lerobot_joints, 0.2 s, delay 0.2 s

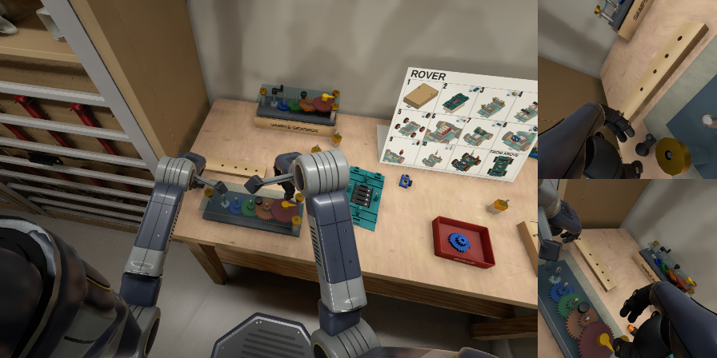R joints -58 26 27 104 -14 -90 0, 440 47 164, 0 0 -100, 91 42 0, 29, tips 15 25 124, 24 69 125, 6 69 125, -10 40 66, -21 39 60. L joints 69 12 -64 98 -5 -65 -8, 486 333 47, 0 34 -94, -100 0 0, 34, tips 15 -23 125, 24 -71 126, 6 -71 125, -10 -40 66, -21 -40 59. Torso joints 654. Base. Head 12 55. Camera 103 17 684, 56 12 -82, 21 -98 0
{"right_j1.pos": -58.1, "right_j2.pos": 25.8, "right_j3.pos": 26.7, "right_j4.pos": 104.3, "right_j5.pos": -14.3, "right_j6.pos": -89.8, "right_j7.pos": 0.2, "right_grip.pos": 31, "right_thumb_x.pos": 15.3, "right_thumb_y.pos": 24.7, "right_thumb_z.pos": 124.1, "right_index_x.pos": 23.5, "right_index_y.pos": 69.0, "right_index_z.pos": 124.8, "right_middle_x.pos": 5.8, "right_middle_y.pos": 69.0, "right_middle_z.pos": 124.8, "right_ring_x.pos": -9.5, "right_ring_y.pos": 40.4, "right_ring_z.pos": 66.2, "right_little_x.pos": -21.0, "right_little_y.pos": 38.9, "right_little_z.pos": 59.6, "left_j1.pos": 68.7, "left_j2.pos": 12.3, "left_j3.pos": -64.3, "left_j4.pos": 98.2, "left_j5.pos": -4.5, "left_j6.pos": -65.0, "left_j7.pos": -7.6, "left_grip.pos": 35, "left_thumb_x.pos": 15.3, "left_thumb_y.pos": -22.5, "left_thumb_z.pos": 124.7, "left_index_x.pos": 23.7, "left_index_y.pos": -70.9, "left_index_z.pos": 125.5, "left_middle_x.pos": 6.5, "left_middle_y.pos": -71.3, "left_middle_z.pos": 125.4, "left_ring_x.pos": -9.8, "left_ring_y.pos": -40.4, "left_ring_z.pos": 65.6, "left_little_x.pos": -20.9, "left_little_y.pos": -39.6, "left_little_z.pos": 59.5, "t1.pos": 654.0, "forward.pos": 0.0, "left.pos": 0.0, "turn_left.pos": 0.0, "pan.pos": 12.0, "tilt.pos": 55.0}

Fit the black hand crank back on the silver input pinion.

{"right_j1.pos": -58.1, "right_j2.pos": 25.8, "right_j3.pos": 26.7, "right_j4.pos": 104.3, "right_j5.pos": -14.3, "right_j6.pos": -89.8, "right_j7.pos": 0.2, "right_grip.pos": 30, "right_thumb_x.pos": 15.5, "right_thumb_y.pos": 23.9, "right_thumb_z.pos": 124.1, "right_index_x.pos": 23.5, "right_index_y.pos": 69.1, "right_index_z.pos": 124.8, "right_middle_x.pos": 5.8, "right_middle_y.pos": 69.1, "right_middle_z.pos": 124.8, "right_ring_x.pos": -9.6, "right_ring_y.pos": 40.5, "right_ring_z.pos": 66.2, "right_little_x.pos": -21.5, "right_little_y.pos": 38.8, "right_little_z.pos": 59.6, "left_j1.pos": 69.1, "left_j2.pos": 11.6, "left_j3.pos": -64.2, "left_j4.pos": 97.4, "left_j5.pos": -4.8, "left_j6.pos": -63.7, "left_j7.pos": -8.1, "left_grip.pos": 35, "left_thumb_x.pos": 15.6, "left_thumb_y.pos": -23.0, "left_thumb_z.pos": 124.8, "left_index_x.pos": 23.7, "left_index_y.pos": -70.7, "left_index_z.pos": 125.8, "left_middle_x.pos": 6.5, "left_middle_y.pos": -71.4, "left_middle_z.pos": 125.3, "left_ring_x.pos": -9.8, "left_ring_y.pos": -40.4, "left_ring_z.pos": 65.6, "left_little_x.pos": -20.7, "left_little_y.pos": -39.5, "left_little_z.pos": 59.4, "t1.pos": 654.0, "forward.pos": 0.0, "left.pos": 0.0, "turn_left.pos": 0.0, "pan.pos": 11.9, "tilt.pos": 55.0}
